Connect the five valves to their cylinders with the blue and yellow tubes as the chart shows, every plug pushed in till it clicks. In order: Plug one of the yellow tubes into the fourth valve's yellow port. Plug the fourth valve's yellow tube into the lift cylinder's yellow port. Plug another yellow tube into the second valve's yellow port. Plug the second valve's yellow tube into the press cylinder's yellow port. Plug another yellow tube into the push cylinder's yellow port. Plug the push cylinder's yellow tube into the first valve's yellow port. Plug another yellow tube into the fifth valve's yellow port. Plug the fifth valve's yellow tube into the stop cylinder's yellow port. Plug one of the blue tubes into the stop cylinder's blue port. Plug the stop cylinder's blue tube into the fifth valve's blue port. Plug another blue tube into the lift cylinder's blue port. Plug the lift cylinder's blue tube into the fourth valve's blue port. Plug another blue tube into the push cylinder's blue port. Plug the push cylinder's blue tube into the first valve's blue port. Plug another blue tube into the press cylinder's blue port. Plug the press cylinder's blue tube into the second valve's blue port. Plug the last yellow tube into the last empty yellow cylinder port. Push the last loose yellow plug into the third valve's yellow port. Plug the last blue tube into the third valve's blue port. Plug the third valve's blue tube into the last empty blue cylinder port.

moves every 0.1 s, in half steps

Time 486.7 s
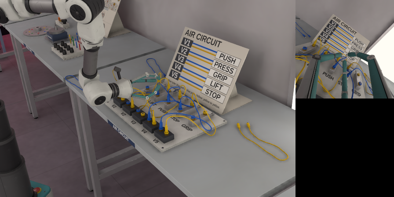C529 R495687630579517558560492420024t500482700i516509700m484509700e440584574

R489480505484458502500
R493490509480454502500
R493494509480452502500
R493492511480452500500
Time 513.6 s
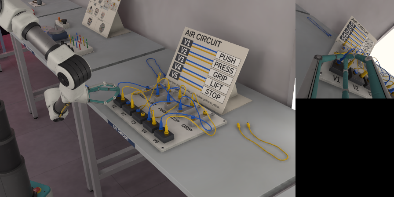C529 R450709659590516541543486411005t500488698i506506697m497506697e422642571

R496508500t500520492i479485488m519484489
R496512500t500523491i476483486m522483487
R496514500t500526489i473481483m525481485
R498516500t500527489i471480482m526480484
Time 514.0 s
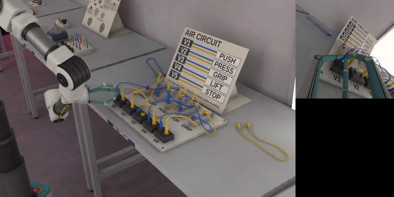C529 R450710659590515541543486411005t500489698i506506697m498506697e422643571

R498516500i470480482
R498516500m524479484
R496518498
R496518496
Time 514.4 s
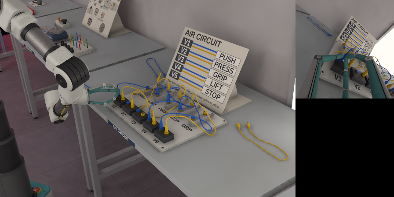C529 R450711659590515541543487411005t500489698i507506697m499506697e421644571

R498518496i470481483m526480484
R500514496
R500514498
R502514500
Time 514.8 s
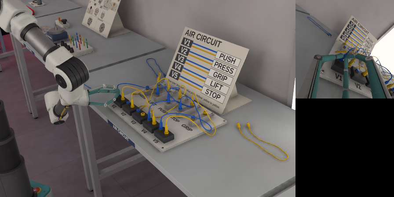C529 R450712659590514541543487411005t500489698i507506697m499506697e421645571

R500516500
R498516498
Rt500528488i471481483m524480484
hold
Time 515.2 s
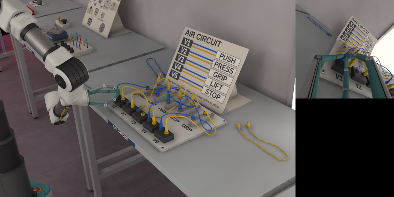C529 R450712659590514541543487411006t500490698i508507697m500507696e421645572

hold
R498512496
R498506496
R500498498
R498492498
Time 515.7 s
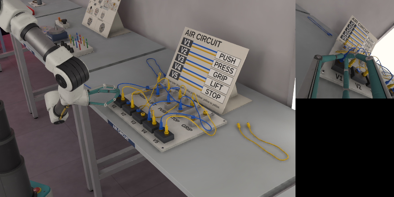C529 R450712659590515541543487411006t500489698i508507697m500507697e421644571

R498488498
Rt500527489i471481485m525480484
hold
Ri473483486m527480483
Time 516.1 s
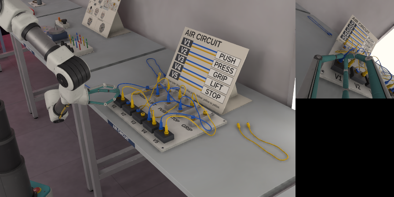C529 R450711659590516541543486411004t500489698i506506697m498506697e421643571

Ri473482485m526480483
hold
Ri472482484
Rt500514495i486490493m514490493
Rt500499500i500500501m501500500
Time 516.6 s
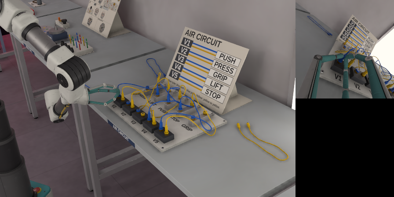C529 R450711659590516541543486411005t500489698i506506697m498506697e421643571

Ri501500500m500501500
Rt500499500i502501500m499501500
Rt500499500m499501500
Rt500498500i502501500m498501500
Rt500497500
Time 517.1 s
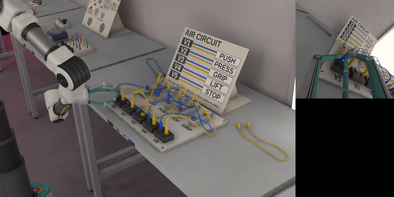C529 R450711659590516541543486411011t500485698i509507697m495508698e421643571

Rt500498500
Ri503501501m494502501
Rt500499501i505501501m492501501
R490496497i505501501m492501501
R477494489t500499501i503501501
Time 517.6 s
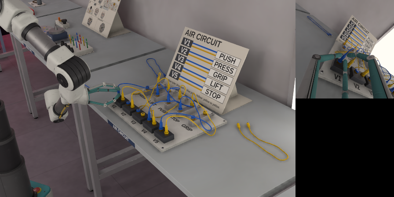C529 R450711659590516541543486411020t500483699i513508698m487509699e421643571

R462480484t500499500i502501501
R452456479i501500501
R452432481
R462414484
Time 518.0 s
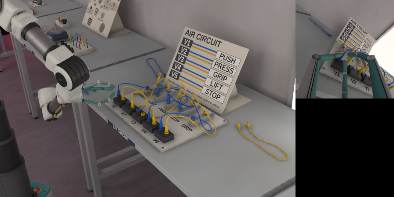C529 R443705656590516541543486411023t500482699i515509700m485509699e421641569

R471410489
R479414492m499500501
R485428494
R486444496
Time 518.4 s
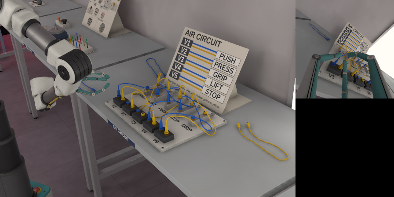C529 R439692654590517541543486411023t500482699i515509700m484509700e425635567

R490462499
R494478499
hold
hold
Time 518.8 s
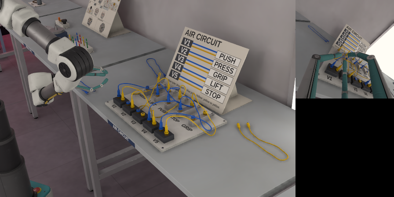C529 R439687654590516541543486411023t500482699i515509700m484509700e426633567

hold
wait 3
R496500502
hold
hold
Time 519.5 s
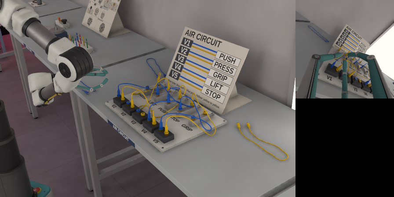C529 R438687654590516541543486411023t500482699i515509700m484509700e426633567

hold
R498498502 B501501499
B506503491
B516507477
B527511461
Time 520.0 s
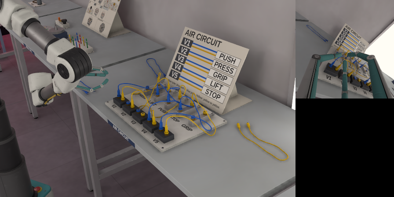C529 R439687652591516538540487409023t500482699i515509700m484509700e423633567

B537515448
B544518437
B549519431
B550519430
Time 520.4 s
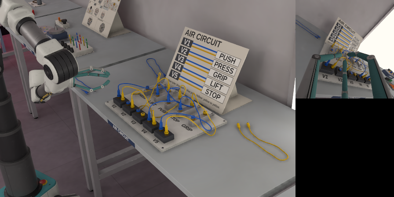C529 R441687649596516521524486404023t500482699i515509700m484509700e411634567

B548518433
B542516440
B534513451
B524509465
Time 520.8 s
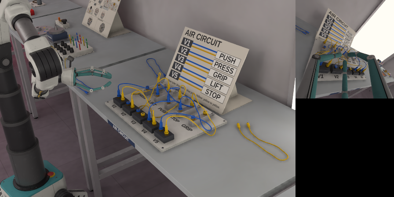C529 R444687645599516504506486401023t500482699i515509700m484509700e400633569

B513505481
hold
hold
hold
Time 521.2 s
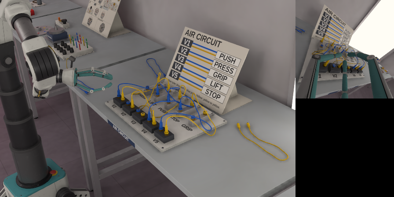C529 R445687643599516500503486401023t500482699i515509700m484509700e398632569

hold
hold
hold
hold
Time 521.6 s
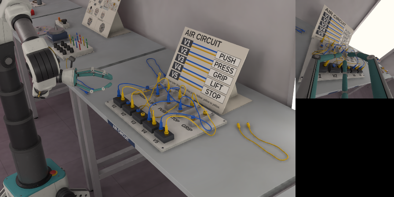C529 R445687643599516500503486401023t500482699i515509700m484509700e398633570

hold
hold
R501496506504496502500
R507494513507492507500
R514492522513486513500
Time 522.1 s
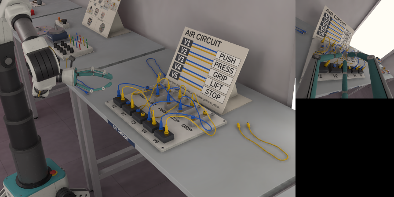C529 R445687644598517502504488401023t500482699i515509700m484509700e398632569

R521492528516480520500
R526490537517476526500
R531488544519472528500
R535486550517468532500
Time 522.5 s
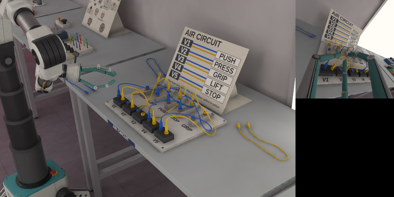C529 R449687650594528516517499402023t500482699i515509700m484509700e407618569

R536486552517466532500
R538488555512464534500
R540488557510464533500
R542488559506464533500
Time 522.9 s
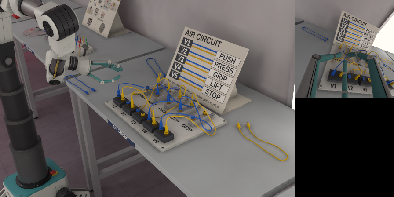C529 R455686660583542537535512407023t500482699i515509700m484509700e420594574

R544488559504464535500
R544490561500462534500
R546490561498462532500
R545490563496460532500
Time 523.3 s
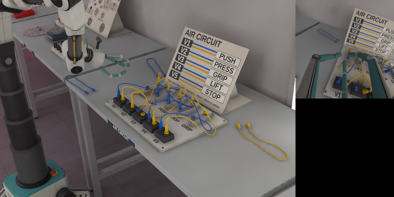C529 R461686671564555553551521417023t500482699i515509700m484509700e426572583

R546492561495460530500
R538492553493466525500
R530496542492474519500
R523496533492478515500
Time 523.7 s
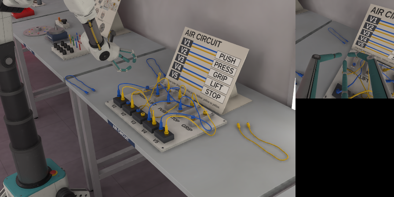C529 R467685681544565562563527427023t500482699i515509700m484509700e425566584

R519496530492480513500
R521496526493484509500e465588436
R519498524493486507500e464606440
R515500530493486507500e475606455
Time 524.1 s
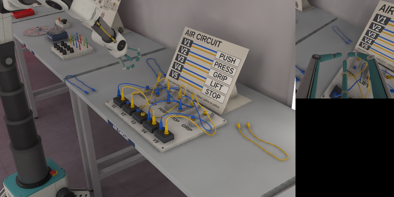C529 R471686684534570563568529432023t500482699i515509700m484509700e420575576

R506498537493484507500
R506496539495484508500
R508496535495486508500
R512496536493484507500
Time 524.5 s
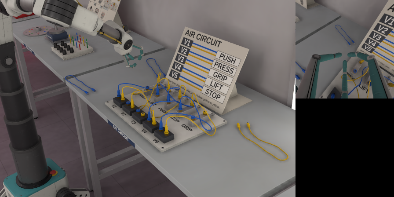C529 R473686688525573564572530437023t500482699i515509700m484509700e420587574

R523496545489476511500
R534498560484468514500
R543498569480462516500
R545500569478460514500
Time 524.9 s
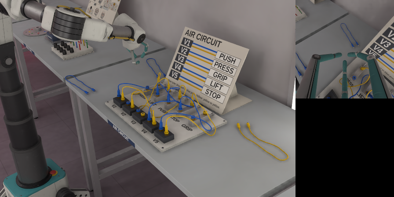C529 R477687697510579561579531447023t500482699i515509700m484509700e425605580

R543502567475460511500e562614615
R539504567473460509500e566586632
R537504566471458507500
R535506566471458505500
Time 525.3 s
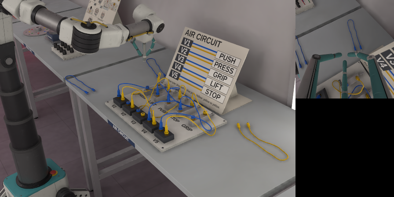C529 R483688706492586550588530462023t500482699i515509700m484509700e435621600

R533506564470460503500
R531508562470460499500
R530508560470460495500
R526510557471460493500
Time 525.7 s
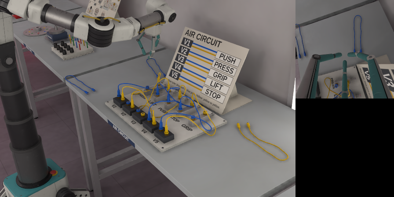C529 R488690715482592535593527477023t500482699i515509700m484509700e444624625

R524512553469462489500
R521516551469462487500
R519518546470462483500
R515520544472464481500
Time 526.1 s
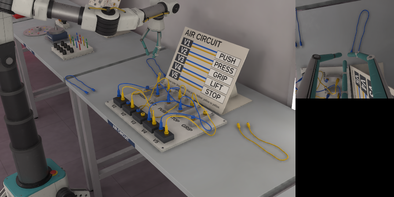C529 R493694723481598512598519497023t500482699i515509700m484509700e448621646

R514522538474466479500
R508522533476468479500
R507520527478470479500
R504518521482474480500
